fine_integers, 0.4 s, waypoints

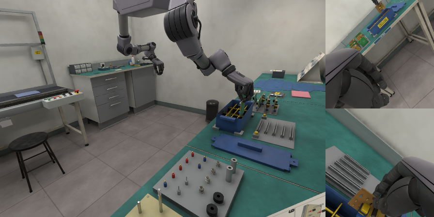R 123 -463 168, 1 -9 -100, 9 -99 9, 0, tips 14 43 123, 21 54 125, 5 53 124, -12 43 56, -28 40 50. L 408 324 196, 5 -9 -99, 10 99 -9, 8, tips 15 -35 124, 21 -58 125, 5 -58 125, -11 -40 66, -27 -38 59. Base. Camera -670 -659 427, 69 62 -36, 65 -76 -6
12334,-46308,16821,30479,1370,41,0,1430,4323,12343,2101,5374,12510,500,5304,12419,-1174,4255,5591,-2779,4036,5049,40759,32388,19644,1558,30831,-1420,794,1497,-3544,12416,2146,-5846,12497,500,-5831,12544,-1132,-4014,6564,-2705,-3764,5923,0,0,0

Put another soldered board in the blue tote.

12395,-46455,15768,30572,1568,436,10,2073,7512,10600,1901,3374,11510,500,3804,11619,-1164,4260,5583,-2738,3963,5096,40762,32386,19644,1558,30831,-1420,801,1471,-3586,12421,2128,-5853,12496,500,-5836,12542,-1138,-4012,6573,-2757,-3752,5877,0,0,-2
